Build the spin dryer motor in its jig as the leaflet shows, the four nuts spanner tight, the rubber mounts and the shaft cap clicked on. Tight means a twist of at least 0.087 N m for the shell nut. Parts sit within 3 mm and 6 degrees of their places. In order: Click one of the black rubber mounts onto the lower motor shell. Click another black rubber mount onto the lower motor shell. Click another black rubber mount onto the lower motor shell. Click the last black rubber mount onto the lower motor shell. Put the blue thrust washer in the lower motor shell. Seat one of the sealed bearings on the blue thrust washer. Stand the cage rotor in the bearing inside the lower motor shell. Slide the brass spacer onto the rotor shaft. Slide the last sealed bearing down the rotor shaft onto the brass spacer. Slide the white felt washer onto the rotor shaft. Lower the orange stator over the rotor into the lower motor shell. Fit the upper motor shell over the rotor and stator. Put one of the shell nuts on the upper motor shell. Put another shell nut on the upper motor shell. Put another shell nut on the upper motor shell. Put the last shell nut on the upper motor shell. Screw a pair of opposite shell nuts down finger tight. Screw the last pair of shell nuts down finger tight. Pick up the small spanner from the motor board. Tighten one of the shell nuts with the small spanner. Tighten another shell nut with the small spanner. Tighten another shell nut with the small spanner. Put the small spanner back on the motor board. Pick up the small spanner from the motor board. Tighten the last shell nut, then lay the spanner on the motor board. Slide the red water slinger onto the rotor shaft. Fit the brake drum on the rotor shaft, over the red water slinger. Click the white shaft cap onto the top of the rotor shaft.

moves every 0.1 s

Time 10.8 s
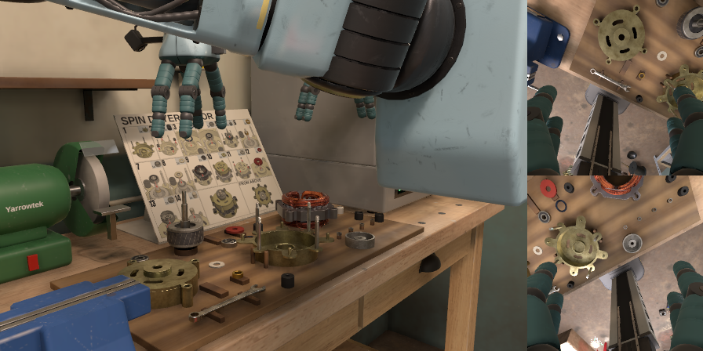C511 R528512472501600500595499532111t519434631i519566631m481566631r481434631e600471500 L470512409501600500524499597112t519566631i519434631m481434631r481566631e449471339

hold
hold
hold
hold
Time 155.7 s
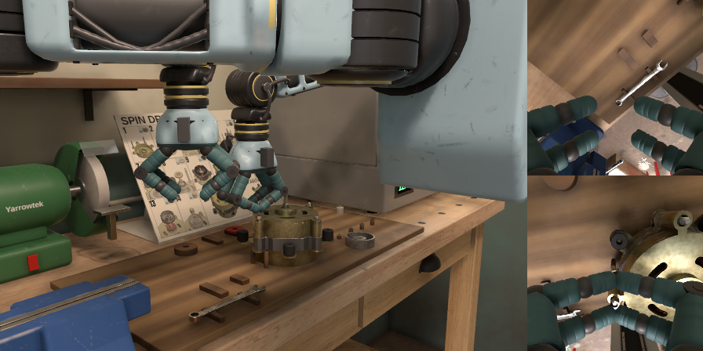C511 R491555450500600500579500561000t519494609i519507609m481507609r481494609e555485489 L470540410500600500600500504029t518523609i519477609m481477609r481523609e447486337

hold
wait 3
R501500499t500500499
R501501499i500499499r500502499
R501504500
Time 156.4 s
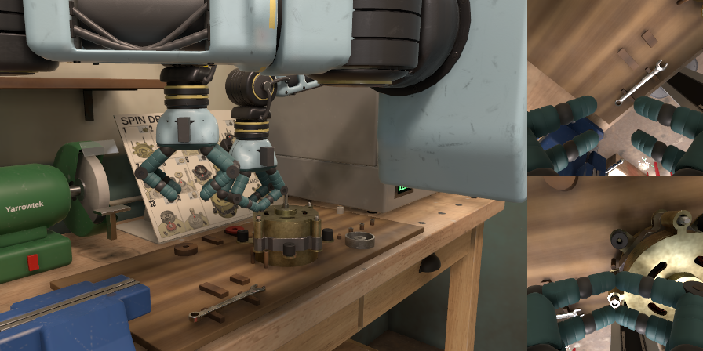C511 R490555450500600500579500561000t519494608i519507609m481507609r481494609e555485489 L470540410500600500600500504029t518523609i519477609m481477609r481523609e447486337

R501505500
R501506500t500501500
hold
Ri500498499
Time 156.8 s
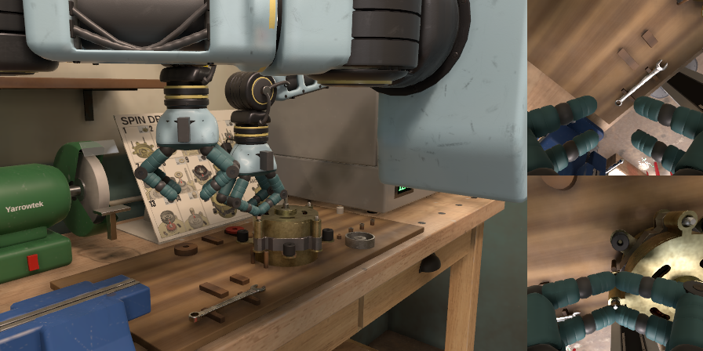C511 R490557450500600500579500561000t519494609i519507608m481506608r481494608e554486489 L470540410500600500600500504029t518523609i519477609m481477609r481523609e447486337

R501499500r500501499
Rt500501499
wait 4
R502499500
R502498500t500499500i500500499m500500499r500500499
R502492500t500496500i500504500m500504500r500496500
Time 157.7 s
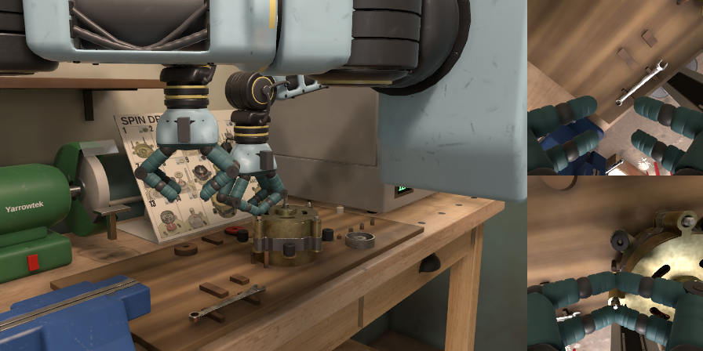C511 R490556450500600500579500561000t519493608i519507608m481506608r481493609e554486489 L470540410500600500600500504029t518523609i519477609m481477609r481523609e447486337

R503485501t500493501i500506501m500507501r500494501
R508476506i500506501
R515470513500499500500
R527473523500498500500t500499500i500501500r500498500
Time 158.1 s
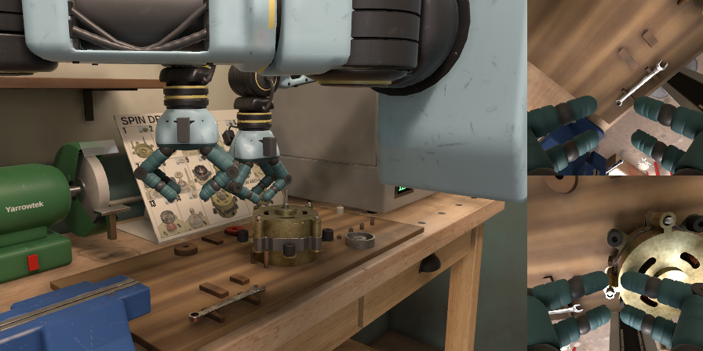C511 R492550451500600500579500561010t519487609i519513609m481513609r481488609e557482491 L470540410501600500600499504029t518523609i519477609m481477609r481523609e447486337

R537479532500497500500
R545492539500496499500
R548503542500495499500
R549515542500495499500
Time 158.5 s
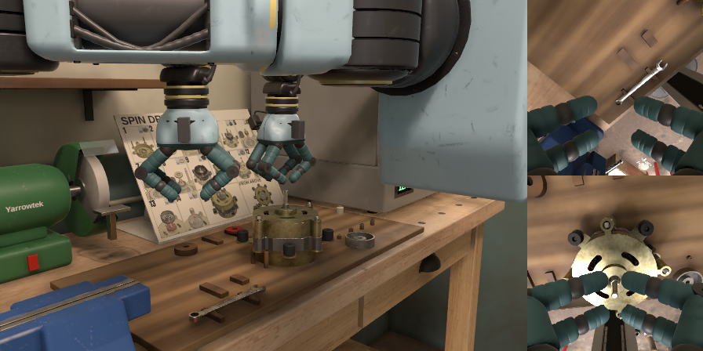C511 R505545464499600500576501565010t519487609i519513609m481513609r481487609e574481498 L470540410501600500600499504029t518523609i519477609m481477609r481523609e447486337

R547524541500495499500
R546531539500496499500
R544534538500496499500e549511504
R543536536500496499500
